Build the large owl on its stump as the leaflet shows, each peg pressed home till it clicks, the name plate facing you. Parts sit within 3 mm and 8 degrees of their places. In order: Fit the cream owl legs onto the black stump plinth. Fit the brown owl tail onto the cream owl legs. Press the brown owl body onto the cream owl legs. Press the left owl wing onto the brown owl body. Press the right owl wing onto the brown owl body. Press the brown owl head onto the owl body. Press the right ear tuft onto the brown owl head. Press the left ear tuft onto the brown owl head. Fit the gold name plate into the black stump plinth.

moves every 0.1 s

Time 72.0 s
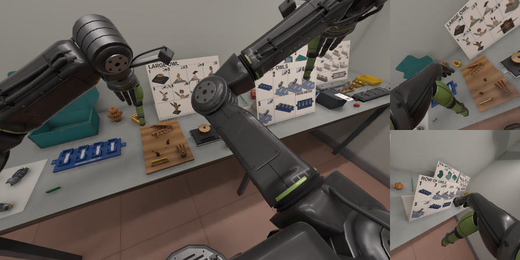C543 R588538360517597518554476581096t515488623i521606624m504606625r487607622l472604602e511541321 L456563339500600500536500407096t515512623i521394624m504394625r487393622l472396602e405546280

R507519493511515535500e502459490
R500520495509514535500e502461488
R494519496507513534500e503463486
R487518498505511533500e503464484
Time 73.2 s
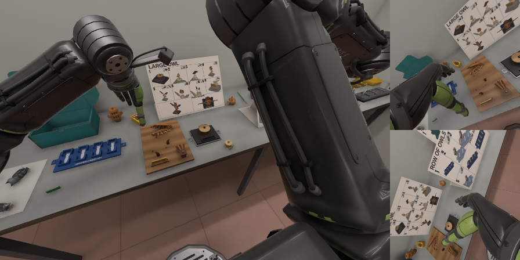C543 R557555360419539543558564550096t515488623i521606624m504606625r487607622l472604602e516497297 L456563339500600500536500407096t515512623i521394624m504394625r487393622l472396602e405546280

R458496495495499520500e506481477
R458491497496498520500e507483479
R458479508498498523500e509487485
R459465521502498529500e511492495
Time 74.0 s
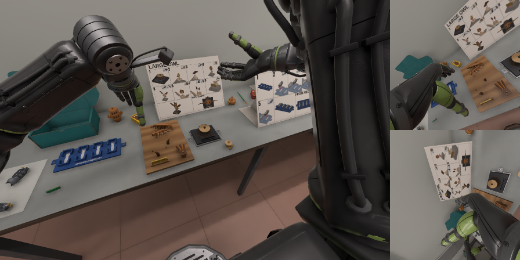C543 R524529372412468535491585552096t515488623i521606624m504606625r487607622l472604602e524489289 L456563339500600500536500407096t515512623i521394624m504394625r487393622l472396602e405546280

R483456511503495526500e509500505
R486458508503494524500e509500505
R489462505502493523500e508500505
R491464503502493521500e507501505
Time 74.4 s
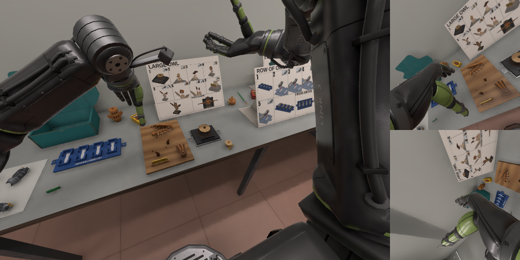C543 R518509376428436526455572553096t515488623i521606624m504606625r487607622l472604602e527488290 L456563339500600500536500407096t515512623i521394624m504394625r487393622l472396602e405546280

R494467501502493519500e507501505
R495470499502493517500e506500504
R497473498502493515500e506500504
R498476497502493514500e505501503
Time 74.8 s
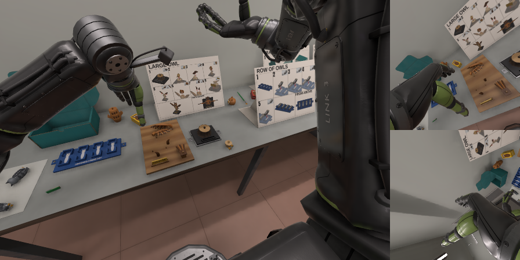C543 R516495376445418517432555549096t515488623i521606624m504606625r487607622l472604602e530488292 L456563339500600500536500407096t515512623i521394624m504394625r487393622l472396602e405546280

R499479497502494512500e504501503
R500482497501495510500e503501502
R500485496501496508500e503500502
R500488496501496506500e502500502
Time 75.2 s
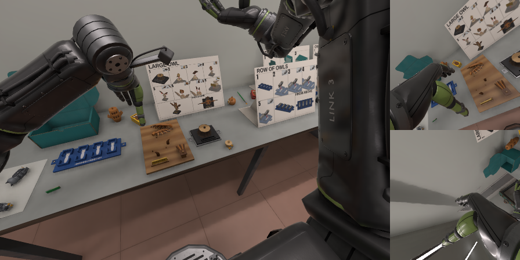C543 R517488376457411512422544544096t515488623i521606624m504606625r487607622l472604602e532488292 L456563339500600500537500407096t515512623i521394624m504394625r487393622l472396602e405546280

R500490497501497505500e502501502
R500494498501498503500e501501502
R500496498501499502500
hold
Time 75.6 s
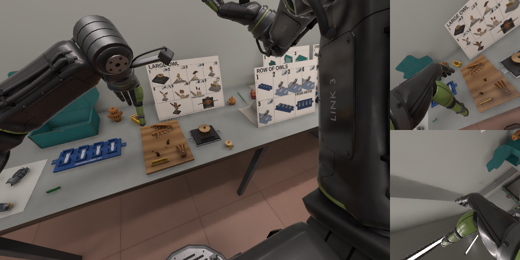C543 R517484375463408509417538541096t515488623i521606624m504606625r487607622l472604602e532488293 L456563339500600500536500407096t515512623i521394624m504394625r487393622l472396602e405546280

hold
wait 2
R499498497
hold
R499498497
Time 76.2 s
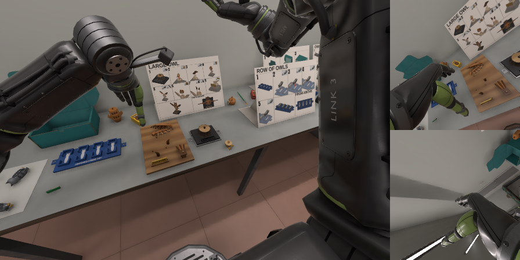C543 R517484375463408509417537541096t515488623i521606624m504606625r487607622l472604602e532488292 L456563339500600500536500407096t515512623i521394624m504394625r487393622l472396602e405546280

hold
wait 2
R500498499
R502498500500501499500
R506499502501503499500
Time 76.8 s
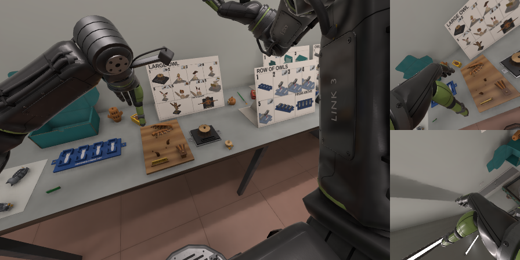C543 R518484375462408509418538542096t515488623i521606624m504606625r487607622l472604602e532488292 L456563339500600500536500407096t515512623i521394624m504394625r487393622l472396602e405546280

R509499503502505499500
R512498506503506498500
R516497508504507497500e500505507
R520498509504509496500e499506508
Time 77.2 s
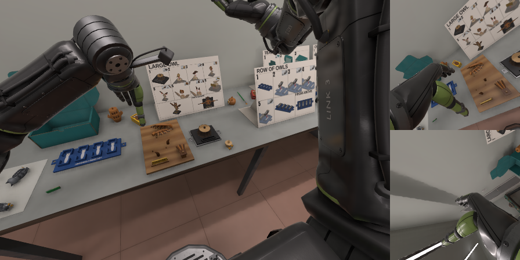C543 R524484378459409509424539552096t515488623i521606624m504606625r487607622l472604602e533489294 L456563339500600500536500407096t515512623i521394624m504394625r487393622l472396602e405546280

R522497509505511496500e500506508
R525496509506512495500e501506510
R528495510507513494500e502507511
R530496510507514493500e503509512
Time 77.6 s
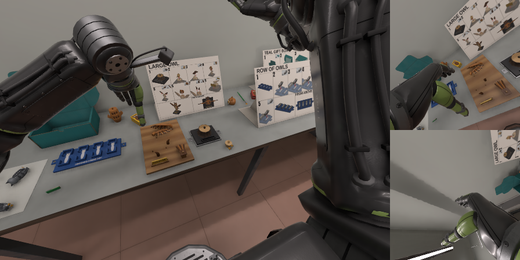C543 R536483383453412509439539569096t515488623i521606624m504606625r487607622l472604602e533492299 L456563339500600500536500407096t515512623i521394624m504394625r487393622l472396602e405546280

R530494510508515491500e502510512
R531493509509516489500e502510513
R531492507509516489500e503510514
R530491506509517487500e503512514
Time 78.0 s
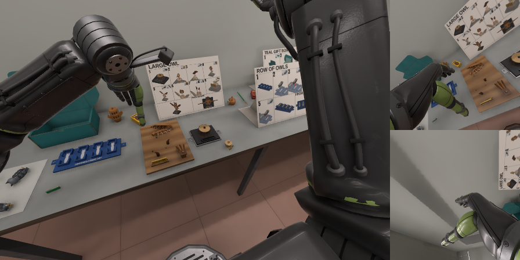C543 R549481388440420511465538586096t515488623i521606624m504606625r487607622l472604602e535496304 L456563339500600500536500407096t515512623i521394624m504394625r487393622l472396602e405546280

R528489506510517485500e502513514
R526487505511517484500e503514515
R523486504511517483500e503514514
R519485503510517481500e502515514
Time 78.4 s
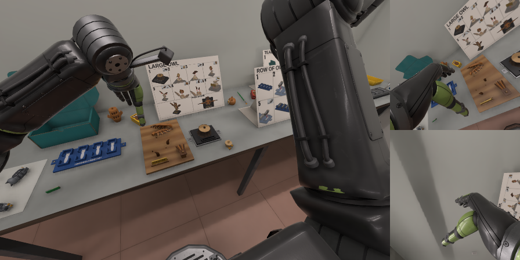C543 R560477391424437517498528596096t515488623i521606624m504606625r487607622l472604602e536502310 L456563339500600500536500407096t515512623i521394624m504394625r487393622l472396602e405546280

R514483503510516480500e502515514
R509481503511516479500e502516513
R504480503511515479500e501516512
R498479503510514479500e500516512
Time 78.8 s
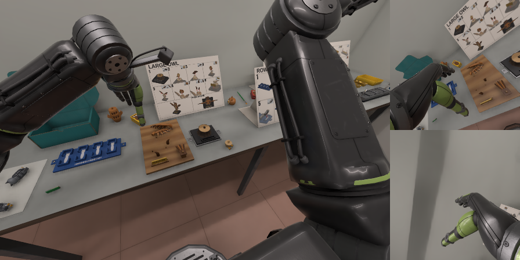C543 R564470394412461529528508596096t515488623i521606624m504606625r487607622l472604602e537509316 L456563339500600500536500407096t515512623i521394624m504394625r487393622l472396602e405546280

R492478502510513480500e499515511
R486477500510511481500e498516510
R480477496508508483500e498516509
R475478492507505486500e498515508
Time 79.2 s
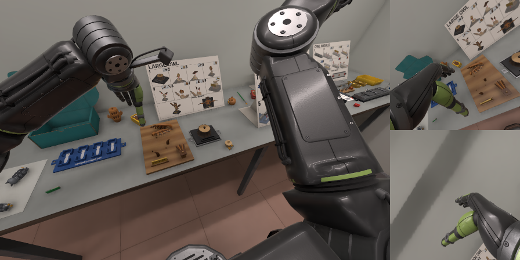C543 R558462395409481538540488591096t515488623i521606624m504606625r487607622l472604602e537515320 L456563339500600500536500407096t515512623i521394624m504394625r487393622l472396602e405546280

R472477487506502489500e498515507
R472477482505500491500e501513507
R474477477506500491500e504511506
R478477474507502489500e507509505
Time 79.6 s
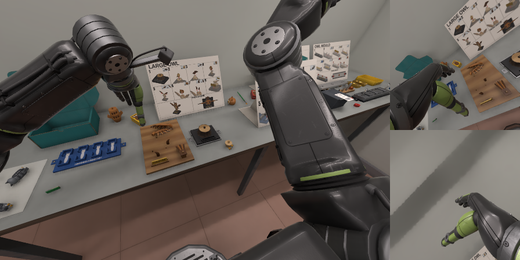C543 R545452387408495539539472588096t515488623i521606624m504606625r487607622l472604602e537520323 L456563339500600500536500407096t515512623i521394624m504394625r487393622l472396602e405546280

R482478473509504487500e512506505
R485479473511505484500e516504504
R487482476512507481500e518502502
R488486480512508480500e521502502
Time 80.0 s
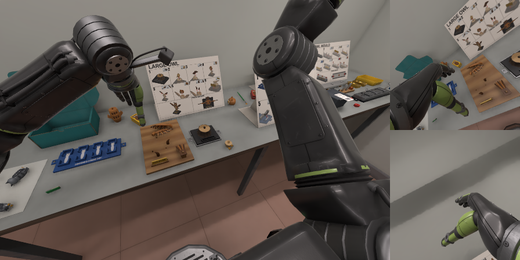C543 R539445377414512549537448577096t515488623i521606624m504606625r487607622l472604602e543522324 L456563339500600500536500407096t515512623i521394624m504394625r487393622l472396602e405546280

R486491484511508479500e523502501
R484497488510508478500e523502501
R483503492509508477500e522503500
R482508497507507477500e520503500
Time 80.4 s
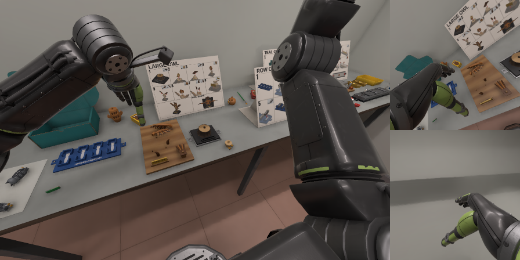C543 R534445374427530561526430566096t515488623i521606624m504606625r487607622l472604602e553523324 L456563339500600500536500407096t515512623i521394624m504394625r487393622l472396602e405546280

R482513502505505478500e521503499
R483518505503505479500e521504499
R485524509502505479500e519505499
R486527511500504480500e519505498
